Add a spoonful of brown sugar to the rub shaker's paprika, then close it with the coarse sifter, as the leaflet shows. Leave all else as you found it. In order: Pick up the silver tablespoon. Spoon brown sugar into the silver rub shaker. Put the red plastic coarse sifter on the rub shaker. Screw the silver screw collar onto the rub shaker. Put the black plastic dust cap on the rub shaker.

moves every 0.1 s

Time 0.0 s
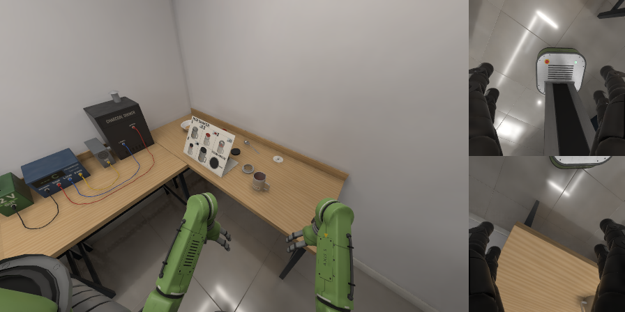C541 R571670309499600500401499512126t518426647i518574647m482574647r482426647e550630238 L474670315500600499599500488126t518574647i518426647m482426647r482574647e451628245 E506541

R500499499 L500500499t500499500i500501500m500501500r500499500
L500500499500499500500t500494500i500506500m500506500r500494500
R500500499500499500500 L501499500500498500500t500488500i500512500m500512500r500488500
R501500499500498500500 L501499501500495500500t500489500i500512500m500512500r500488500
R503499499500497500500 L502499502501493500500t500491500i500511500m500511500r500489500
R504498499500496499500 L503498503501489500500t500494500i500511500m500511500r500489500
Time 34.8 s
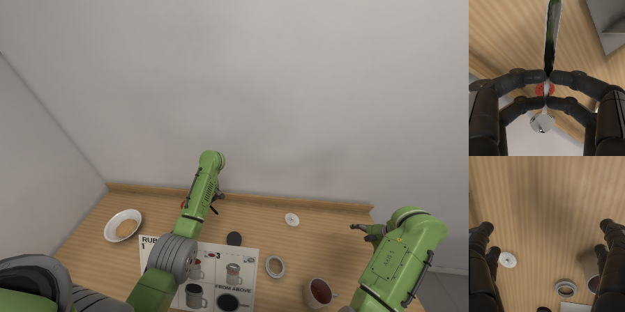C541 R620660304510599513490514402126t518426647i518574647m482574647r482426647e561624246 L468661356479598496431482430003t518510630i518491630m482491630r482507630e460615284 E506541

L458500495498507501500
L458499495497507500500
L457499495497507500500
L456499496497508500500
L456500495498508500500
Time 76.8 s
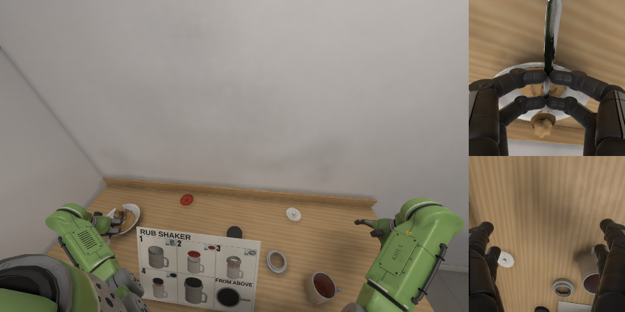C541 R620651304510599513490514402126t518426647i518574647m482574647r482426647e562617247 L361684333494596529401499484003t518510630i518491630m482492630r482507630e423637268 E506541

Li499505497m499502498
Li499504497m499502498
Li499504498m499503499
L500499499501500500500i499504498m499503499
Li499505498m499503499
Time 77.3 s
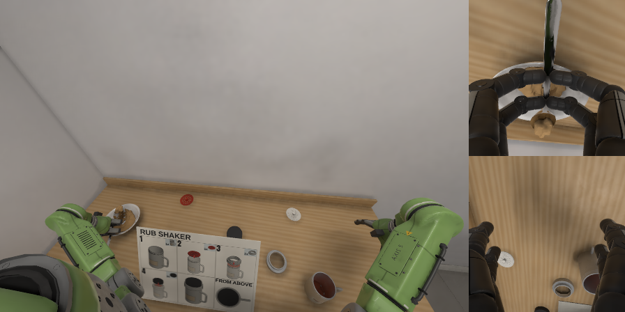C541 R620651304510599513490514402126t518426647i518574647m482574647r482426647e562617247 L361684333494595529401499484003t518510630i518491630m482492630r482507630e423637268 E506541

L501497499502500500500i499505497m499503498
L501495499503501501500i499505497m499503498
L501494499504501501500i499504497m499503498
L501494499504501501500i499504497m499502498
L501493499504501501500i499504498m499502499
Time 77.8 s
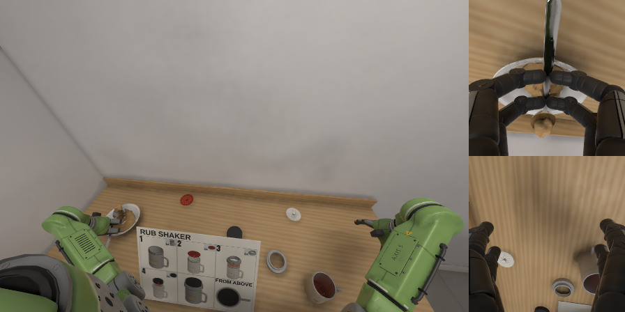C541 R620651304510599513490514402126t518426647i518574647m482574647r482426647e562617247 L361682334494594534401499485003t518510630i518491630m482492630r482507630e424638267 E506541

L501493499505501501500i499505498m499503499
L501493500505500501500i499505498m499503499
L501493500505500501500i499505497m499503498
L500492500505501501500i499504497m499503498
L500494499504501501500i499504497m499503498
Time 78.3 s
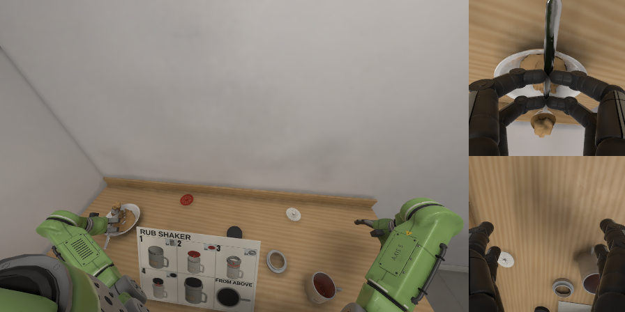C541 R620651304510599513490514402126t518426647i518574647m482574647r482426647e562617247 L361678334492590543401498487003t518510630i518491630m482492630r482507630e426639265 E506541

L501495499503500501500i499504497m499503498
L501497499502500501500i499504498m499503499
Li499504498m499503498
Li499504498m499503498
Li499505498m499503498
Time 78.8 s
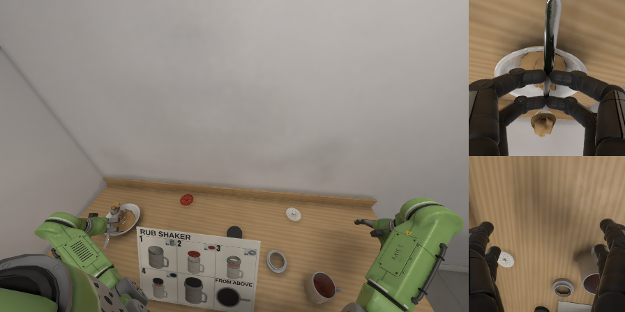C541 R620651304510599513490514402126t518426647i518574647m482574647r482426647e562617247 L361677334491589544401497487003t518510630i518491630m482492630r482507630e426640264 E506541

Li499504498m499503498
Li499504498m499503498
Li499504498m499503498
Li499504498m499503498
Li499504498m499503498
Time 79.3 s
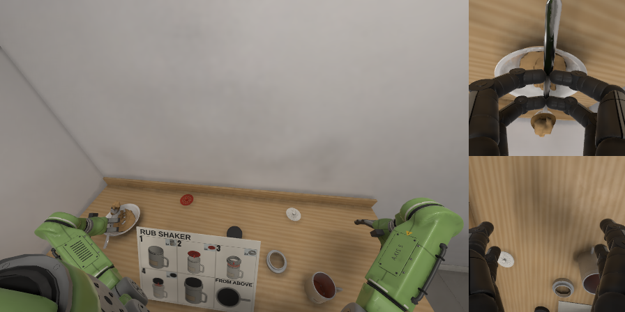C541 R620651304510599513490514402126t518426647i518574647m482574647r482426647e562617247 L361677334492589544401497487003t518510630i518491630m482492630r482507630e426640264 E506541

Li499504498m499503498
R501499498 L501498499i499504498m499503498
R503499498500501500500 L502497500i499504498m499503498
R506499496500502500500e504503502 L503495501500501500500i499504498m499503498
R510498494500502500500 L503493502i499504498m499503498
R515497492501503500500 L504491502500501500500i499504498m499503498
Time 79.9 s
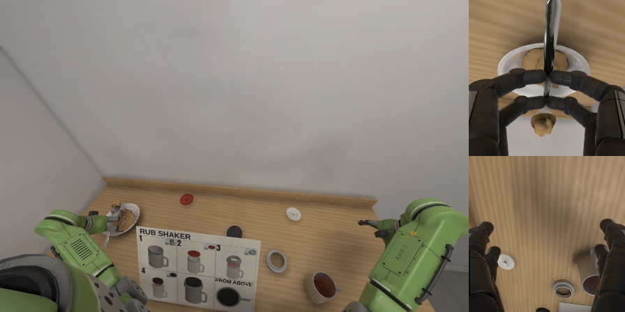C541 R623649303511599513487514402126t518426647i518574647m482574647r482426647e563617247 L363675335492589544401497488003t518510630i518491630m482492630r482507630e426639264 E506541

R519495490501505500500 L506488503500502500500i499504498m499503498
R522496487500506500500 L509487504500503500500i499504498m499503498
R524495486500506499500 L510484505499503500500i499504498m499503498
R525495486501506499500 L511482506499503500500i499504498m499503498
R526495486501506499500 L512480508499503500500i499504498m499503498
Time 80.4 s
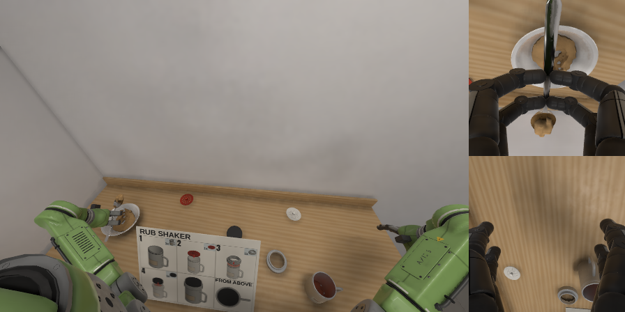C541 R635647297512598513477515404126t518426647i518574647m482574647r482426647e568616248 L367667338494590544400497492003t518510630i518491630m482492630r482507630e426638266 E506541

R526494486500506499500 L514478509499503500500i499504498m499503498
R526493486500507499500 L515476510499504500500i499504498m499503498
R526493486500507500500 L517474510499505500500i499504498m499503498
R526493486501507500500 L520473511499505499500i499504498m499503498
R525493486501506499500 L523472512498506499500i499504498m499503498
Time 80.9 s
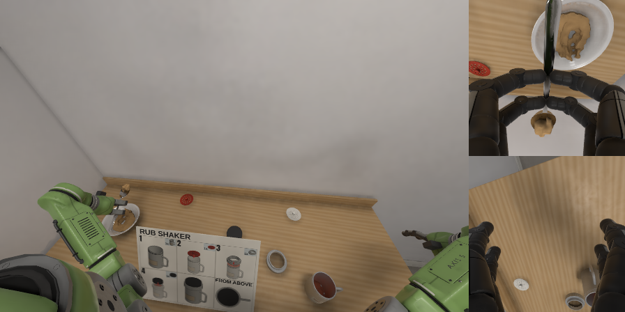C541 R648644290514598512466516407126t518426647i518574647m482574647r482426647e576613249 L376655344497591542400497500003t518510630i518491630m482492630r482507630e426634270 E506541

R524495485500506499500 L525472512498506500500i499504498m499503498
R524495485500506499500 L528472513499506500500i499504498m499503498
R525495486501507499500 L531473512499507500500i499504498m499503498
R526494487501507499500 L534474512499507499500i499504498m499503498
R526494486500506499500 L535477511499507500500i499504498m499503498
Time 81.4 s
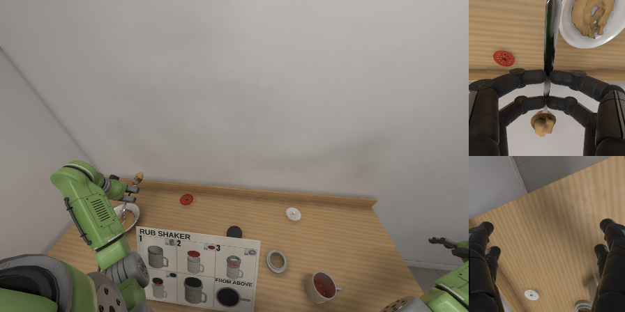C541 R660642284516598511457517411126t518426647i518574647m482574647r482426647e585611249 L390642349501592540401497510003t518510630i518491630m482492630r482507630e428628275 E506541

R526494485500506499500 L536479511499507500500i499504498m499503498
R525495486501506499500 L537481509499508500500i499504498m499503498e512485504
R524494486501507499500 L538483509499508499500i499504498m499503498
R524494486500507499500 L539485508499507499500i499504498m499503498e515484500
R524495486500507499500e518495499 L540488507500507499500i499504498m499503498
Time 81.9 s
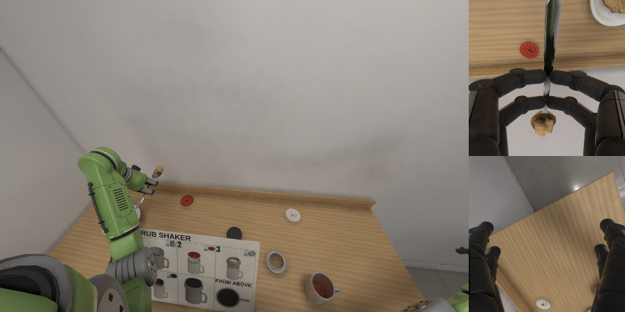C541 R674643276517598509446517418126t518426647i518574647m482574647r482426647e594610249 L412636355506593537403497524003t518510630i518491630m482492630r482507630e434625277 E506541

R525493487501506499500 L540487506500507500500i499504498m499503498e515487498
R524495486501506499500e519497498 L540491506500507500500i499504498m499503498
R525492487501506498500 L540489507500507500500i499504498m499503498e514488500
R524496486500507499500e519497499 L541493505500508499500i499504498m499503498
R524492487500507499500 L541489504500508499500i499504498m499503498e513488499
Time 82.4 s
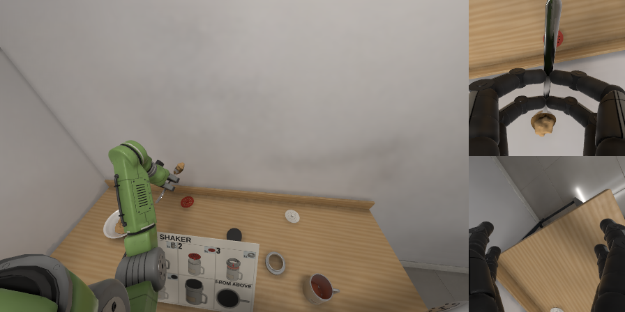C541 R686642271519598508438519424126t518426647i518574647m482574647r482426647e604608248 L431633358510593536407496535003t518510630i518491630m482492630r482507630e441621277 E506541

R523496486500506499500e519495498 L540494502500507499500i499504498m499503498
R524492487501506498500 L540492501500507499500i499504498m499503498e513492499
R523495486501506499500 L540496499500507499500i499504498m499503498
R525490486501507498500 L540494499501507500500i499504498m499503498
R524494485500507499500 L540498498500507500500i499504498m499503498
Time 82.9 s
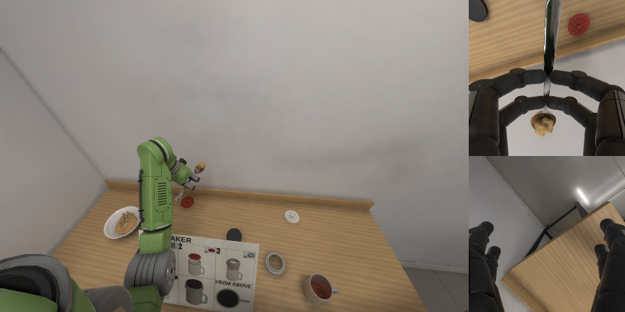C541 R700641263521598507429520432126t518426647i518574647m482574647r482426647e613603246 L454632359514593534412496548003t518510630i518491630m482492630r482507630e448620277 E506541

R524493486500506499500 L541498497500507499500i499504498m499503498
R523494487501506499500e519488497 L541498496500507499500i499504498m499503498
R523495487501506499500 L541498496500506499500i499504498m499503498
R522494487500506499500 L542498495500506499500i499504498m499503498
R522492489500506498500 L543498495501506499500i499504498m499503498
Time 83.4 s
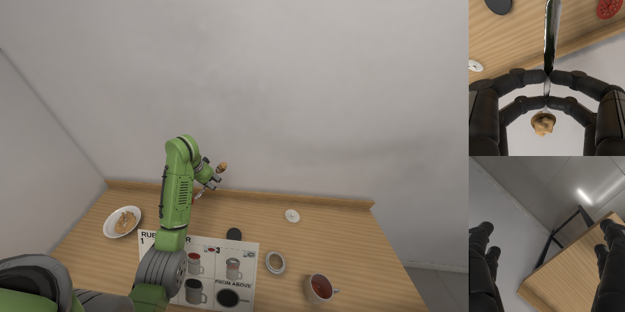C541 R712637257521598505422520441126t518426647i518574647m482574647r482426647e623592244 L477629357519593532418496557003t518510630i518491630m482492630r482507630e454618278 E506541

R519495490501505498500 L543501493501507499500i498504498m499503498
R515495491501504499500 L543501492500507499500i498504498m499503498
R509496493500503499500 L542501491500506499500i498504498m499503498
R505497495 L542502491500505499500i498504498m499503498
R501498497500501499500 L541503491500506499500i498504498m499503498
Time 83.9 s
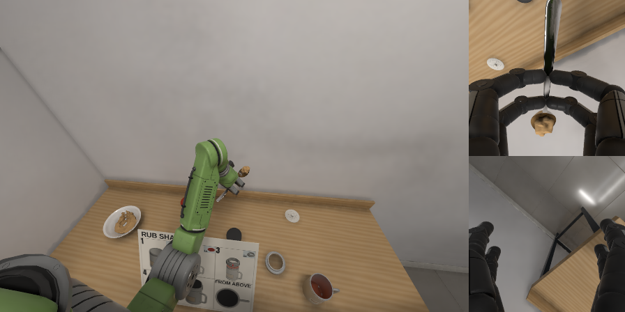C541 R719636254523597504419521445126t518426647i518574647m482574647r482426647e628584243 L497631354522593530424497565003t518510630i518491630m482492630r482507630e462620279 E506541

L541503491500506499500i498504498m499503498
L541504490501506499500i498504498m499503498
R498499499 L540505489501505499500i498504498m499503498
L540505488500505499500i498504498m499503498e516500499
L539506487500506500500i498504498m499503498
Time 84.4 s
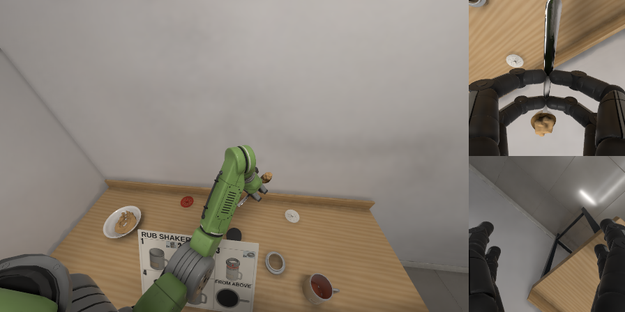C541 R719636253523597504419521445126t518426647i518574647m482574647r482426647e628585243 L521634348525593528431497573003t518510630i518491630m482492630r482507630e470622279 E506541

L539507484500506500500i498504498m499503498
L539508482500506499500i498504498m499503498
L538509480500506499500i498504498m499503498
L535510479501506499500i498504498m499503498
L533511477501507499500i498504498m499503498
